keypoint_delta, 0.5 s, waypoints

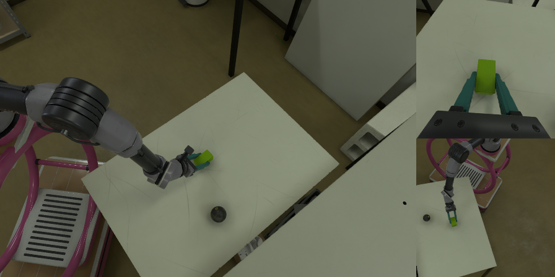R -23 1068 413, 54 70 46, 65 0 -76, 38. Camera 1828, 0 90 43, 100 0 0

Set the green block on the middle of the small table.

R508471491531499465480498522
